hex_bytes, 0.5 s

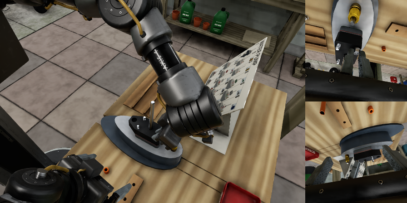R -85 477 158, 35 81 47, -80 0 60, 110. L 43 521 291, -41 88 23, -50 0 -87, 12. Base. Camera 1468, 4 77 63, 100 -5 0

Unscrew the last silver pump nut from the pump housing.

80080080080080080000380B7F68085D08063C4FFC800800800
